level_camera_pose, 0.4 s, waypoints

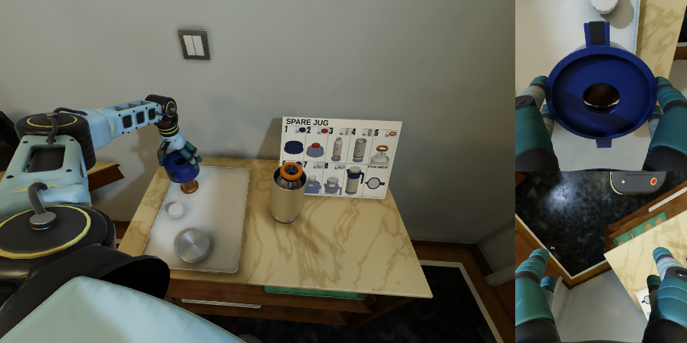R 426 317 10, 0 100 0, -83 0 56, 112, tips 19 -66 131, 19 66 131, -19 66 131, -19 -66 131. L -280 580 572, 0 100 0, -99 0 13, 112, tips 19 64 131, 19 -65 131, -19 -64 131, -19 66 131. Base. Head 34 48. Camera 736, 0 74 67, 100 0 0
R606579253500600500417500556112t500500500i500500500m500500500r500500500 L430645393500600500401500513112t500500500i500500500m500500500r500500500 B500500500 E500500

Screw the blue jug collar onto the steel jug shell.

R607579252500600500417500556112 L430644393500600500401500513098t500494502i500509503m500507502r500491503
